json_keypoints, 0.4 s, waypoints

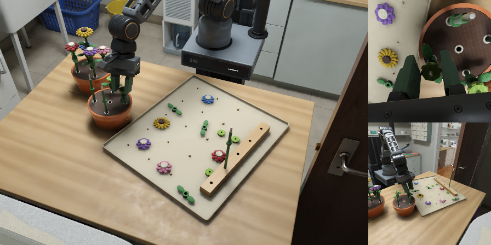R 609 -147 146, 35 3 -93, 8 -100 0, 30. Base. Camera 1383 331 898, -66 -23 -71, -34 94 2
{"arm": {"points": [566.6, -151.4, 258.1, 606.9, -122.3, 146.0, 611.1, -172.4, 145.8]}, "base": [0.0, 0.0, 0.000]}

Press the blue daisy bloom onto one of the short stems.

{"arm": {"points": [566.1, -150.3, 263.8, 606.3, -116.2, 151.8, 611.4, -177.1, 151.7]}}
